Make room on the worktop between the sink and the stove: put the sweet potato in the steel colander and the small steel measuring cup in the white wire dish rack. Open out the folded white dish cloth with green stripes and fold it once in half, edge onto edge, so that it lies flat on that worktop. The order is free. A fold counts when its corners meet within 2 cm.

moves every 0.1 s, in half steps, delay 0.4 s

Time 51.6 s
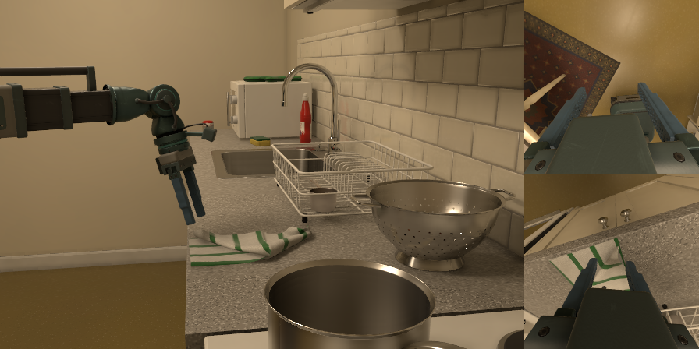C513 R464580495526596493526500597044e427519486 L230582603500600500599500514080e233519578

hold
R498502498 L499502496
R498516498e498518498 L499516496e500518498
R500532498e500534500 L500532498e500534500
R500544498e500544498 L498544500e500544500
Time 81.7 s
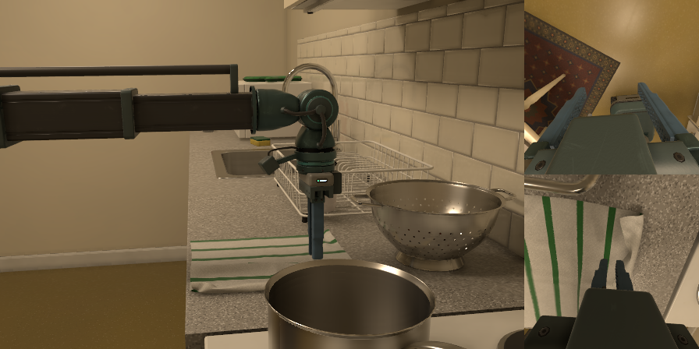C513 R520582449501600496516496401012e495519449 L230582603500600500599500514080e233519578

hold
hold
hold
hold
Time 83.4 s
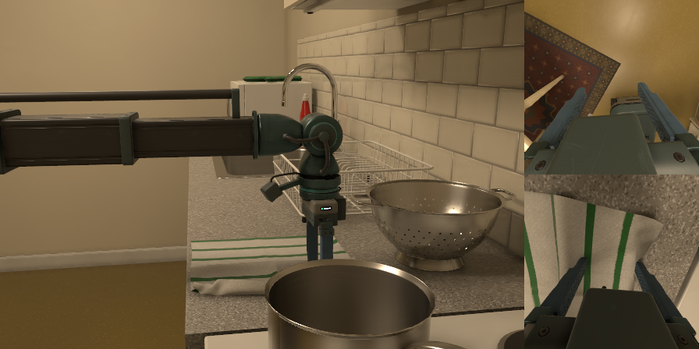C513 R521591443500600499515499401080e496528441 L230591603500600500599500514080e233528578

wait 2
R499490494e502494500 L500490498e500494500
R499476494e502478500 L500476498e500478500
R499460496e502464502 L500460498e500464500
R498452498e502456502 L498454498e500456500
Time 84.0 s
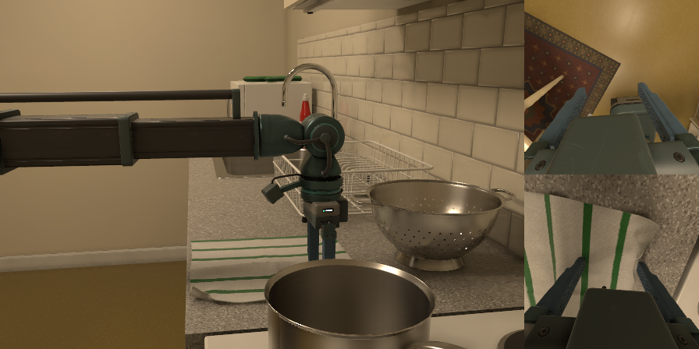C513 R522591441500600499515499401080e497528440 L230591603500600500599500514080e233528578

R498456498e500460502 L498458498e500460500
R498472498e500474500 L498472498e500474500
hold
hold
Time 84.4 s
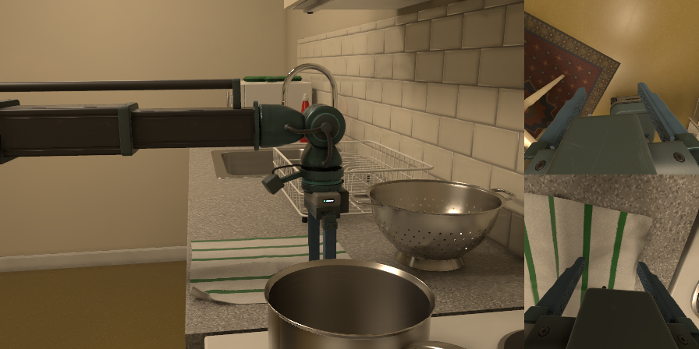C513 R522586440500600498515498401080e497524440 L230586603500600500599500514080e234524578

hold
hold
R476496499500500500460
R451496498500500500460
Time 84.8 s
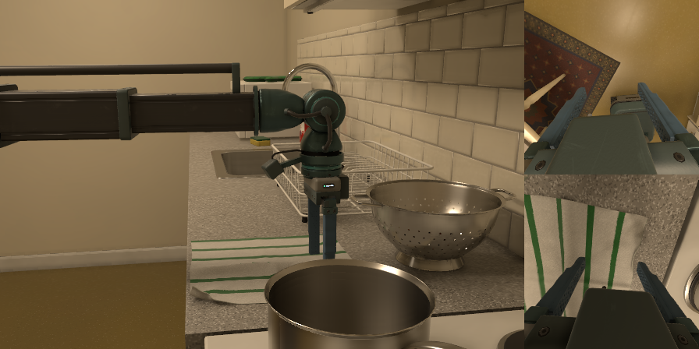C513 R522581440500600498515498401080e496518440 L230581603500600500599500514080e234518578

R425496496500502500460
R413496495
R407496496498500500460
R407496496498500500460
R407496496498502500472
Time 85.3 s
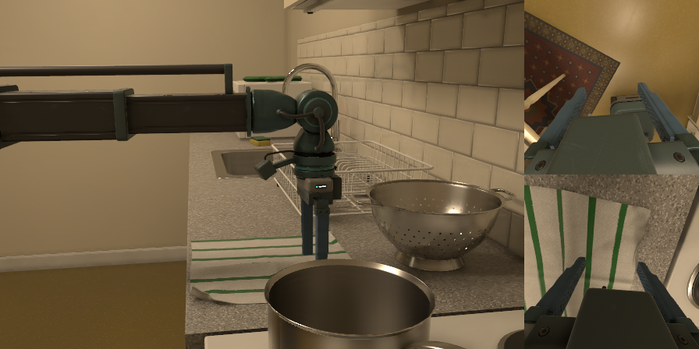C513 R517582440500600498515498401080e492519440 L230581603500600500599500514080e234519578

R405496496
R405496496
R409496496
R427498497
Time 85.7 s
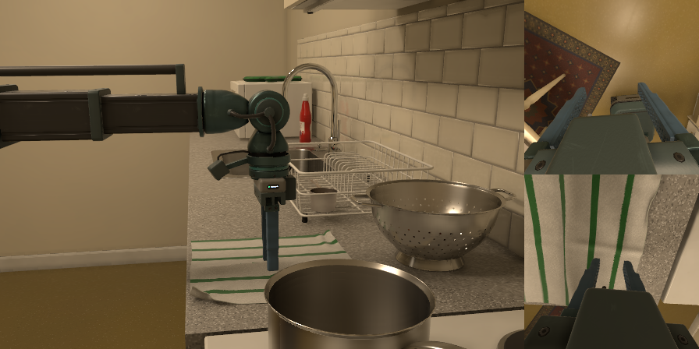C513 R499581440501600497515497401029e473519440 L230581603500600500599500514080e234519578

R447498499
R471498498
hold
hold
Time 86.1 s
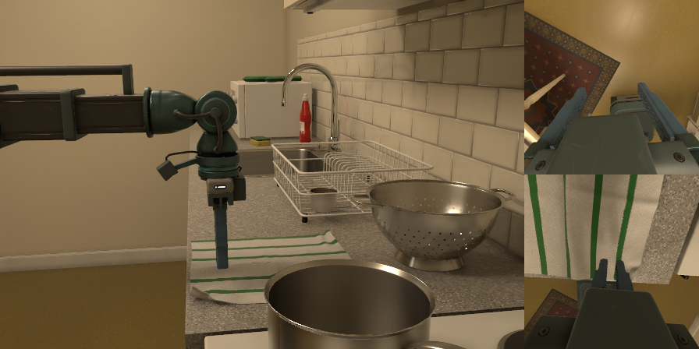C513 R479581439501600497514497401012e454518439 L230581603500600500599500514080e234518578

hold
hold
hold
hold
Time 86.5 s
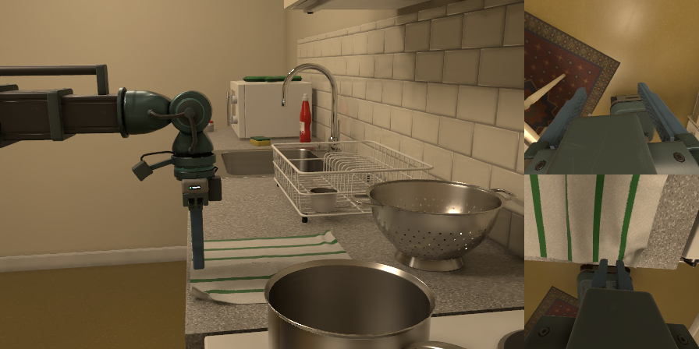C513 R472581439501600497514497401012e447519439 L230581603500600500599500514080e234519578

R500498500
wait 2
R498498498
hold
R498502498 L498504498
R500516498e500518502 L498516498e500518500
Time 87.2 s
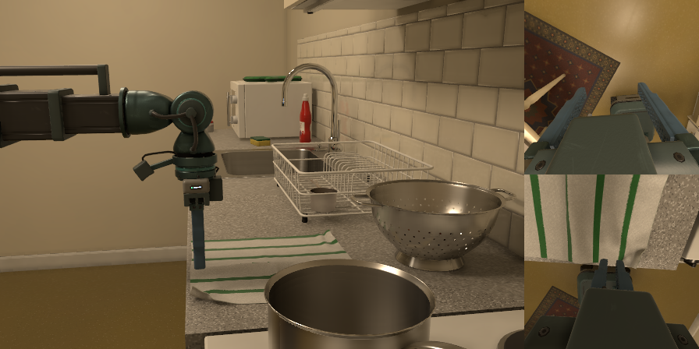C513 R472581439500600497514497401012e447519439 L230581603500600500599500514080e234519578

R500532498e500534502 L498532500e500534500
R498542498e498542502 L500542500e500542500
R498540498e498542502 L500540498e500542500
R498528498e500530502 L500528498e500530500
R500510498
hold
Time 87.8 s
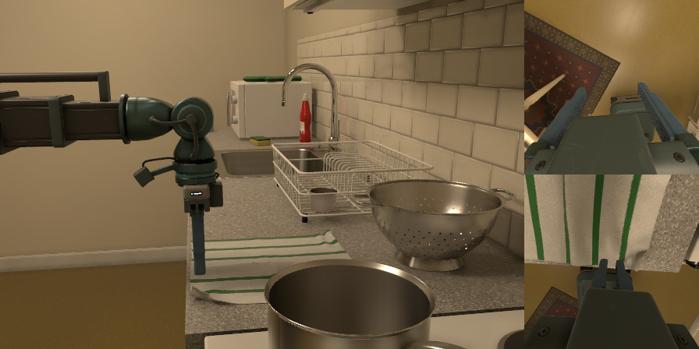C513 R472585439500600497514497401012e447522439 L230585603500600500599500514080e233522578

hold
R500500498
hold
hold
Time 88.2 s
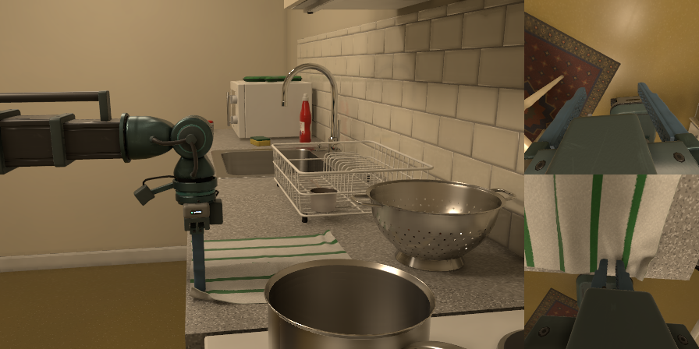C513 R472591439500600497514497401012e447528439 L230591603500600500599500514080e234528578

hold
R501498492500500500513
R502498486500500500527
R503498479
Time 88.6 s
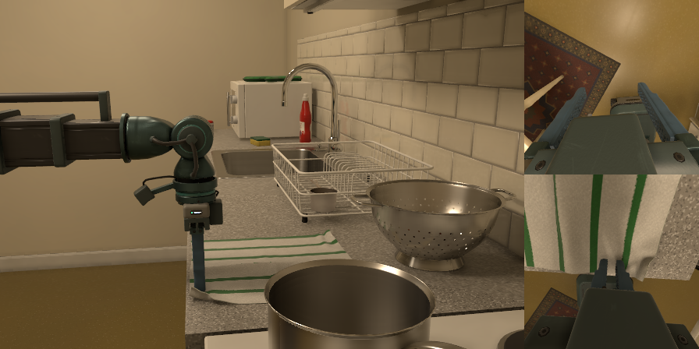C513 R472591439500600497514497401012e447528439 L230591603500600500599500514080e234528578

R503498477498500498540
R503498477500500498500
R503498477500500500540
R503498479498500500540
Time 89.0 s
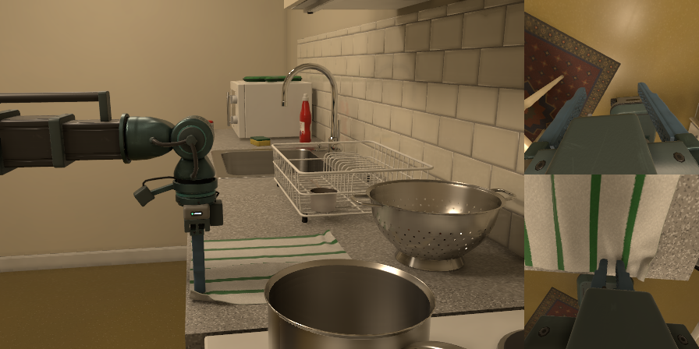C513 R472591438500600498514498401013e448528438 L230591603500600500599500514080e234528578

R503498479498500500540
R502498482500500498540
R502498484500500498540
R501498490500500500533
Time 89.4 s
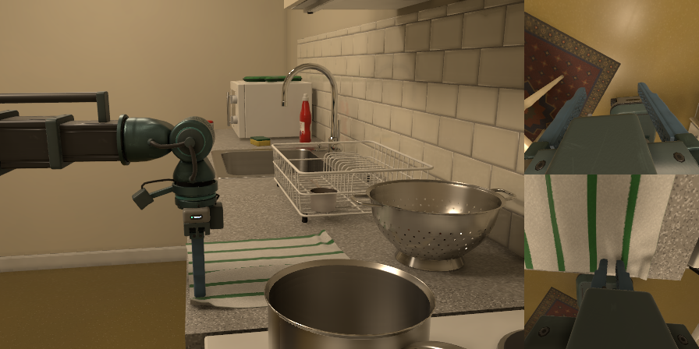C513 R473591434500600499514499401012e448528434 L230591603500600500599500514080e234528578

R501498494498500500500
hold
hold
hold
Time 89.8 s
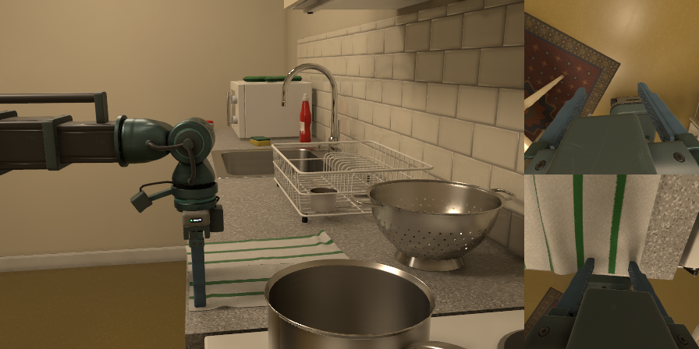C513 R473591431500600499514499401059e448528431 L230591603500600500599500514080e234528578

hold
R500494500 L500494498
R500480500e499482504 L500480498e500482500
R500464498e499466504 L500464500e500466500
R497452496e498456502 L500452498e500456500
R498454498e500458500 L500456498e500458500
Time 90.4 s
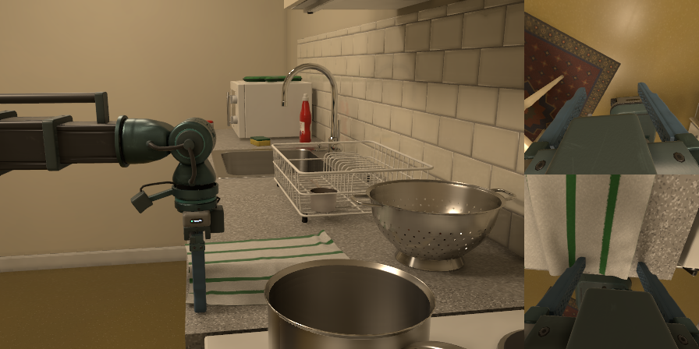C513 R473591430500600500514500401079e448528431 L230591603500600500599500514080e234528578

R500468498e500470500 L500468498e500470500
hold
hold
hold
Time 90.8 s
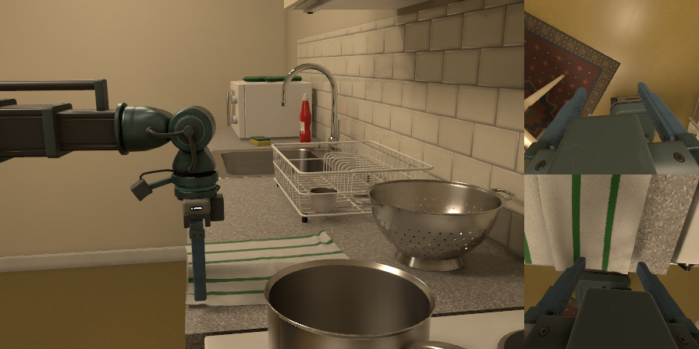C513 R473585431500600499514499401080e448522431 L230585603500600500599500514080e234522578

hold
R499498520 L498498498
R502498544
R503498568
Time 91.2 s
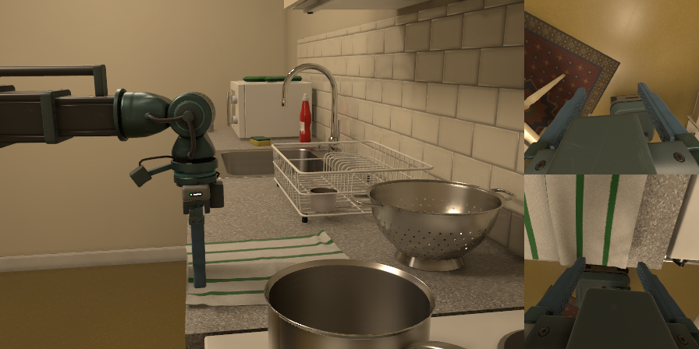C513 R473581431500600498514498401080e448519431 L230581603500600500599500514080e234519578

R504498578
R503498586502500500500
R503498586
R505498586
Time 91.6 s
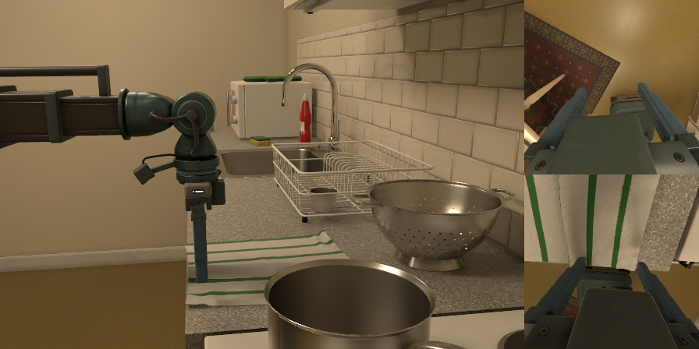C513 R474582437500600498514498401080e448519435 L230582603500600500599500514080e234519578

R505498586
R505498586502500500500
R503498582
R503498568
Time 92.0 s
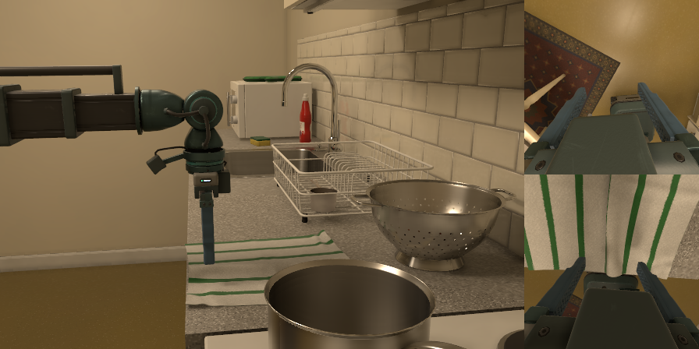C513 R475582455500600498514498401080e450519449 L230582603500600500599500514080e234519578

R502498548
R501498524
R499498508502500500500
hold
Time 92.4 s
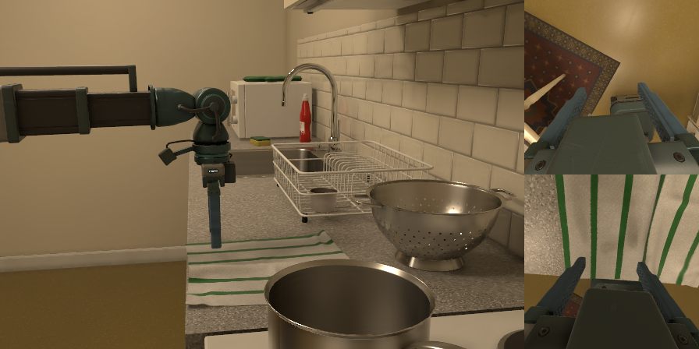C513 R476582471500600499514499401080e452519464 L230582603500600500599500514080e234519578

hold
hold
hold
R497496496
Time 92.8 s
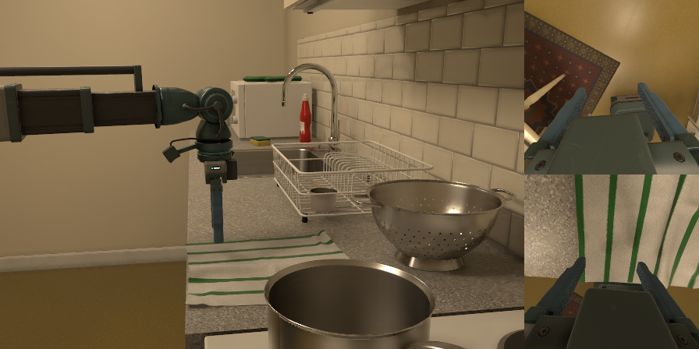C513 R476582478500600499514499401080e452519470 L230582603500600500599500514080e234519578

hold
R499496496
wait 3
R498502498 L498502498
R498514498e502518500 L498514498e500518500
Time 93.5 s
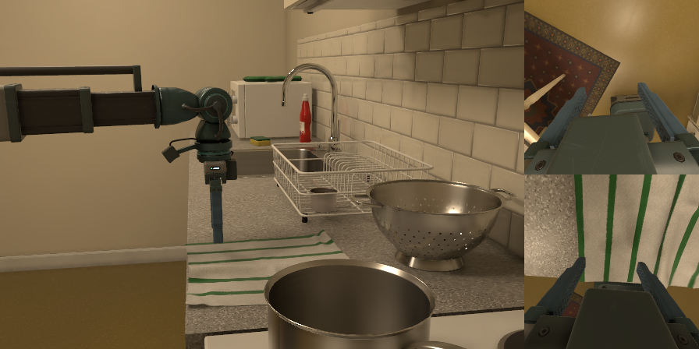C513 R476582478500600499514499401080e452519470 L230582603500600500599500514080e234519578

R498530498e502532500 L498530498e500532500
R500540498e502542500 L500542498e500542500
R500540498e502542500 L500540498e500542500
R500526498e502528500 L500526498e500528500
R498508498
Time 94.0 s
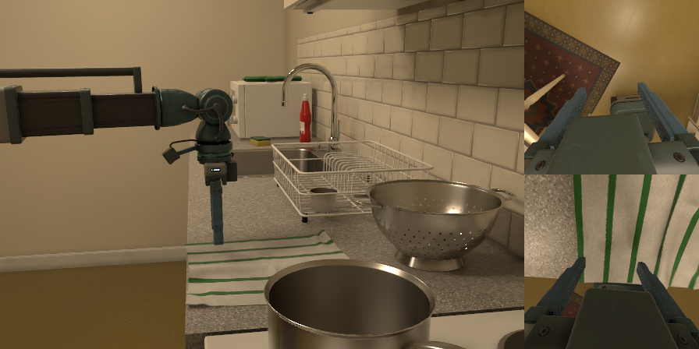C513 R476583477500600499514499401080e452520469 L230583603500600500599500514080e234520578

hold
hold
hold
R501498520500508500500
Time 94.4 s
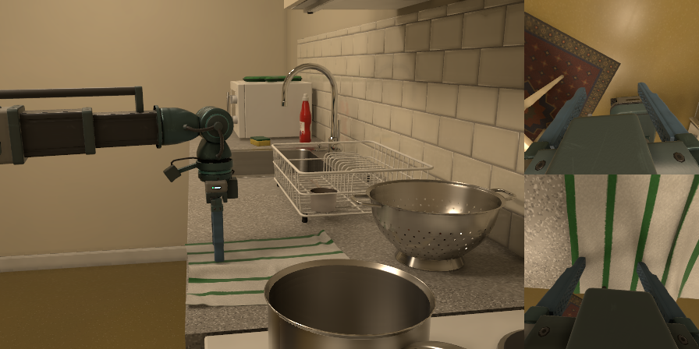C513 R476591477500600499514499401080e452528469 L230591603500600500599500514080e234528578

R503498538500512500500
R502498530500510500500
hold
hold
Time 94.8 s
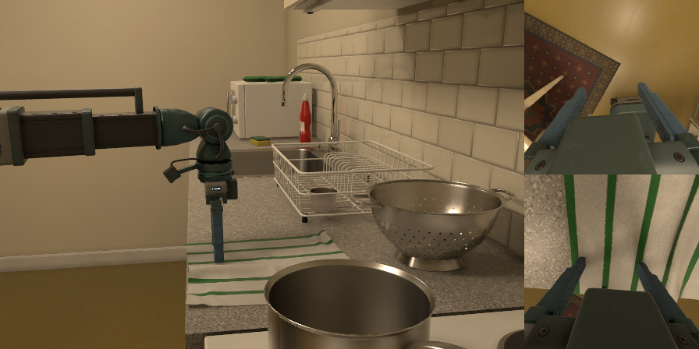C513 R476591478500600500513500401080e452528469 L230591603500600500599500514080e234528578

hold
R500492498 L498494498
R500480498e502482502 L498480498e500482500
R500464498e500466502 L498464498e500466500
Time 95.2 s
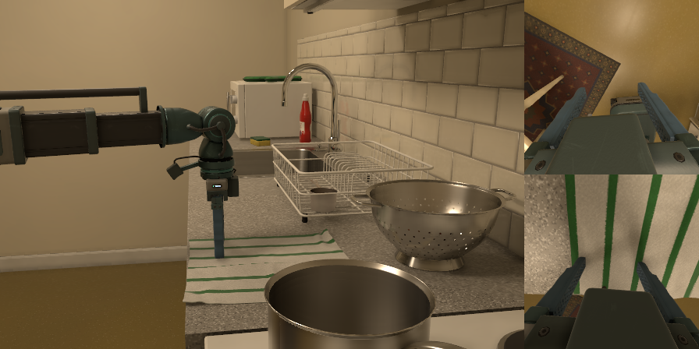C513 R476591483500600500508500400080e453528474 L230591603500600500599500514080e234528578

R498452498e500458500 L500454498e500458500
R498454498e500458500 L500456498e500458500
R498468498e500472500 L500468498e500472500
L498486498
hold
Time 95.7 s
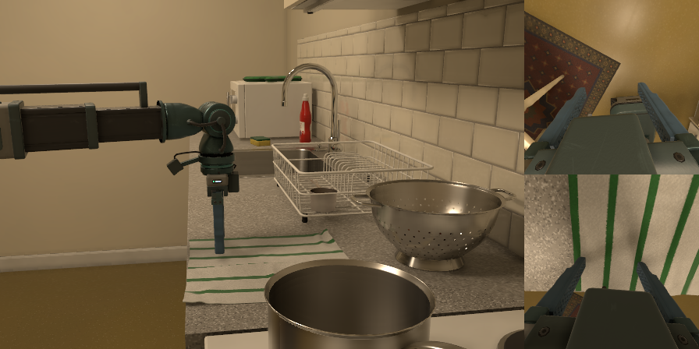C513 R477589483500600500508500400080e453525474 L230589603500600500599500514080e234525578

hold
hold
R519496504502516502460
R540496513506536501460
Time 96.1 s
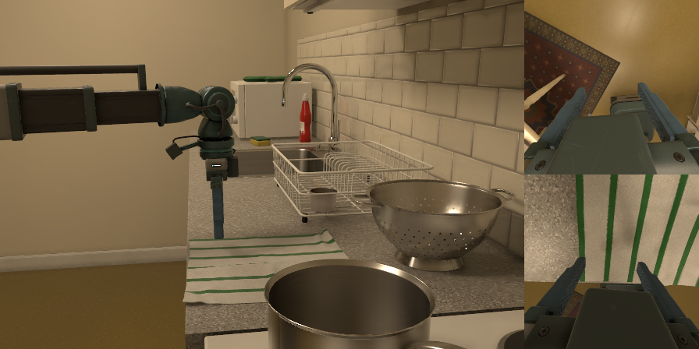C513 R477581483500600500508500400080e453518474 L230581603500600500599500514080e234518578

R563496520510554503460
R574496523513562504460
R580496526513568506464
R580494526511570507500
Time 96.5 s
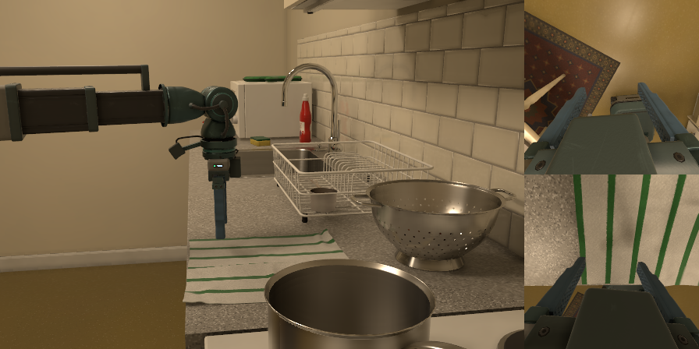C513 R478582483500600500504500400080e455519474 L230582603500600500599500514080e234519578

R580494526511568509500
R580492526511568509500
R580492526511568511500
R578492526512568513500
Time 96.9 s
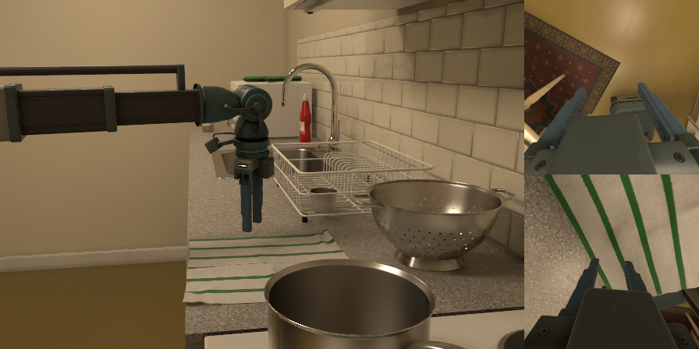C513 R495581489498600509455508411031e470519475 L230582603500600500599500514080e234519578

R578490526512568515500
R576490526512566515500
R563490520510554513500
R544492514507540509500
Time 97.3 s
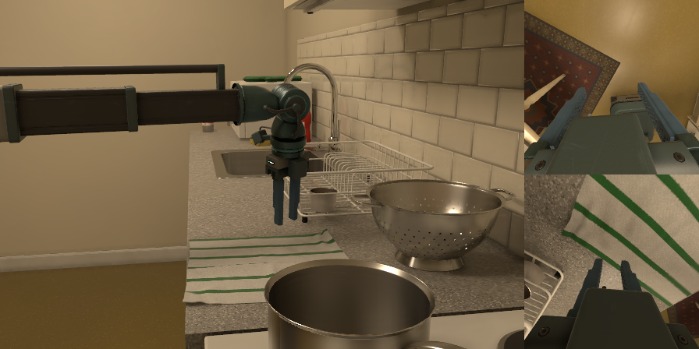C513 R512581495497598518418508444028e487519476 L230582603500600500599500514080e234519578

R521494505505522505500
R506494499
hold
hold
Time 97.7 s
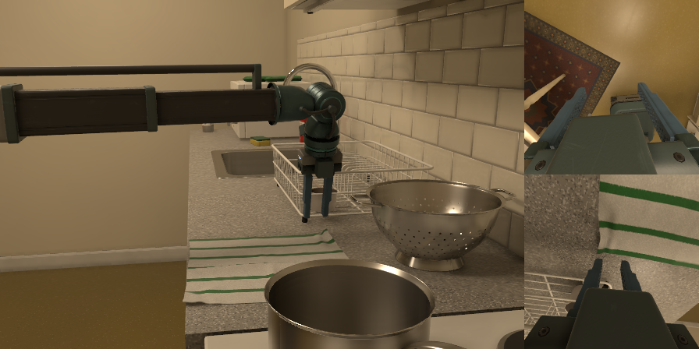C513 R527580501497596526401501484028e504519477 L230582603500600500599500514080e234519578

hold
hold
R498496500
hold
hold
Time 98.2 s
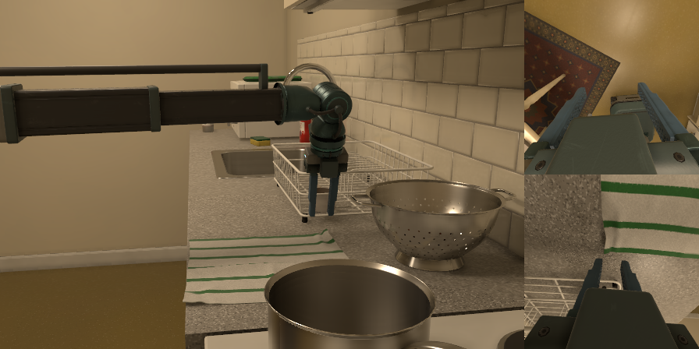C513 R529579501497596528401500490028e506519477 L230582603500600500599500514080e234519578

hold
R495496493
R494496487
hold
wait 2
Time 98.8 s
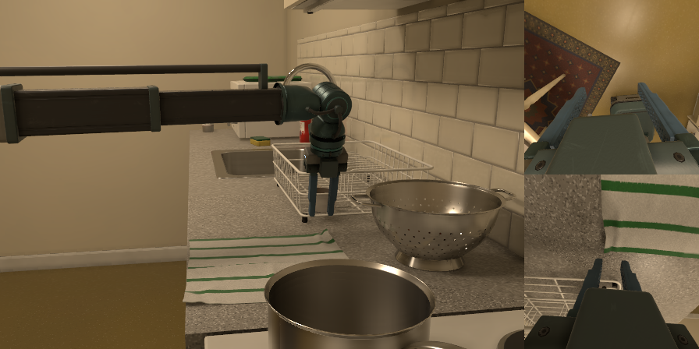C513 R529579501497596528401500490028e506519477 L230582603500600500599500514080e234519578

R498498498
R498506498e498510502 L498508498e500510500
R498524498e500528500 L498524498e500528500
R498540498e500540502 L500540498e500540500
R498544498e500546502 L500546498e500546500
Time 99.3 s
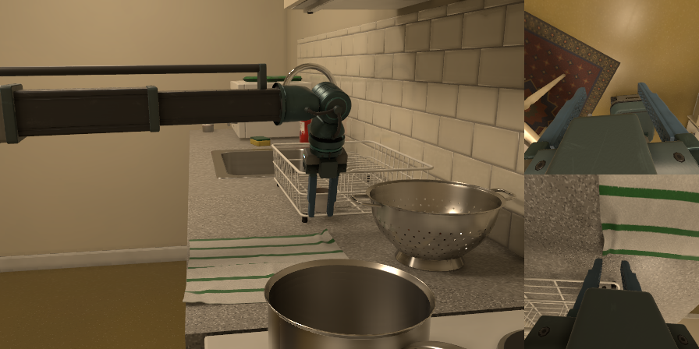C513 R528579500497596528401500490028e506519476 L230582603500600500599500514080e234519578

R498540498e500544500 L498540498e500544500
R498526498e500530500 L498526498e500530500
hold
hold
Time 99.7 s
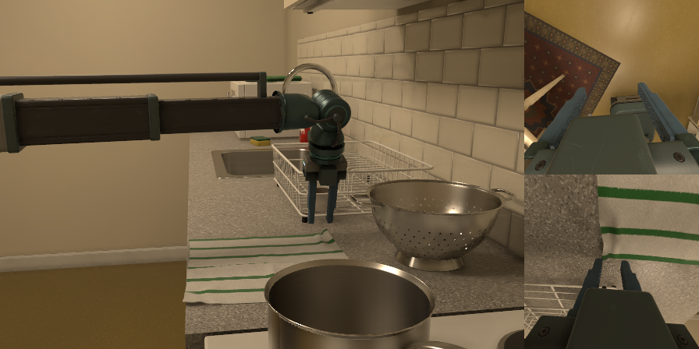C513 R528584500497596527401500490028e506524476 L230586603500600500599500514080e234524578

R500496498 L500496498
hold
hold
L498498498
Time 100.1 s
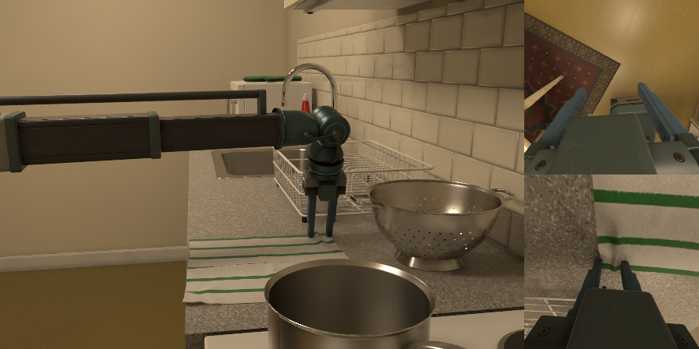C513 R528590500497596528401500490028e506530476 L230593603500600500599500514080e234530578

R498496498500500500490
R498496498500500500490
R498496498500500500490
hold
R498496498500500500490
R498496498500500500491
R498496498500500500491
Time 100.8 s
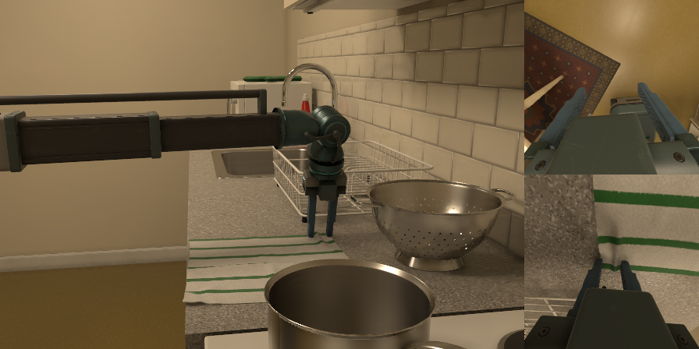C513 R528590500497596527401500490028e506530476 L230593603500600500599500514080e234530578

R498496498500500500494
hold
R500496498500500498495
hold
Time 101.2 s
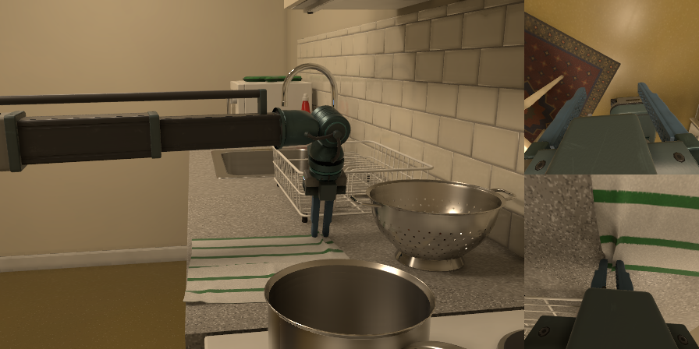C513 R528590500497596527401500490008e506530476 L230593603500600500599500514080e234530578

hold
R496492499508502483500
R492482497516504466500
R481462496523508447500
